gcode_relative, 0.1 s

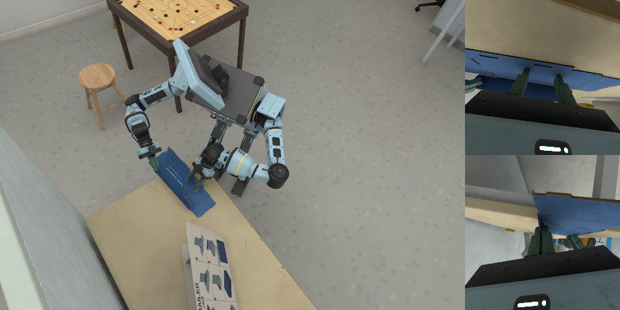R 564 -132 881, 45 69 -57, -89 29 -35, 2. L 533 66 868, 59 -26 -77, 41 91 0, 50. Base. Camera 1119 544 2251, -50 -23 -83, -48 88 4

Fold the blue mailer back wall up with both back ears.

T1 G91 G1 X0.5 Y-1.5 Z0.5 A1.0 B2.2 C0.1 S0.3
T2 G91 G1 X0.0 Y0.0 Z0.0 A0.0 B0.0 C0.0 S50.0
